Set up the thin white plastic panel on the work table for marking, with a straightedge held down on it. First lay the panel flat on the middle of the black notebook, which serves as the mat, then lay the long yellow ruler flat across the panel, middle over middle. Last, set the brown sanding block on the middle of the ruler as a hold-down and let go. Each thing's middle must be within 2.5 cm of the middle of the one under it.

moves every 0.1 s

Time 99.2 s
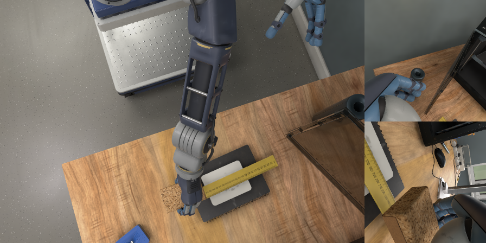C581 R505716239462591482536497407057t513507604i518576605m503576605r490576602e516629338 L551635310482553417406465498081t513510603i518411604m503411605r489410602e506583423

R546498512499498501500e540533532
R544501512500498501500e530530526
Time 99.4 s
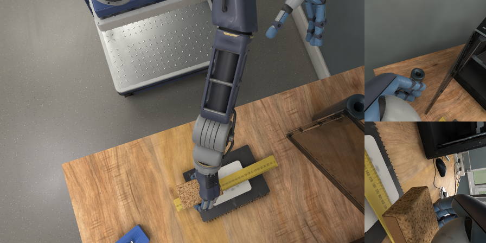C581 R513716240462591481537496407057t513507604i518576605m503576605r490576602e525636345 L552635310482553417406465498081t513510603i518411604m503411605r489410602e506583423

R540505511500498500500e523528521 L499499501
R533512509500498500500e516525514
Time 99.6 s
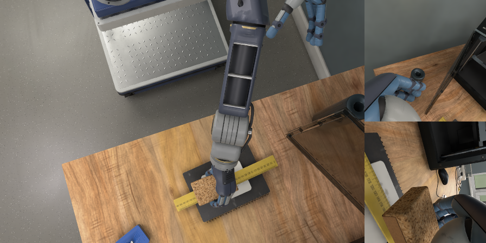C581 R525717243462591481539497408057t513507604i518576605m503576605r490576602e531642350 L552635310482553417407465498081t513510603i518411604m503411605r489410602e506583423

R524517507e511523508
R514518505499499500500
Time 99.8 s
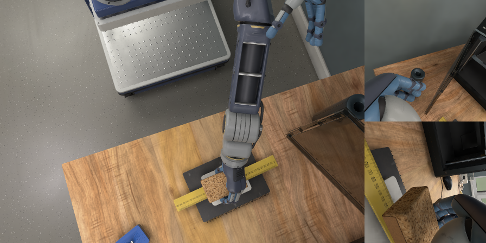C581 R531721245462590481540497408057t513507604i518576605m503576605r490576602e533648352 L552635310482553417407465498081t513510603i518411604m503411605r489410602e506583423

R507518503
R502514501
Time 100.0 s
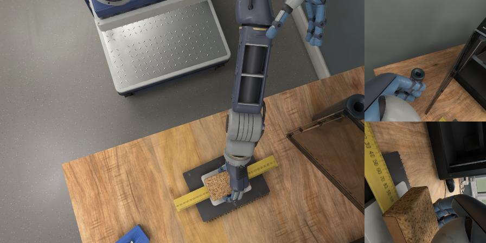C581 R533725245462590480540496409057t513507604i518576605m503576605r490576602e534650352 L552635310482553417407465498081t513510603i518411604m503411605r489410602e506583423

R500509500
R499504501
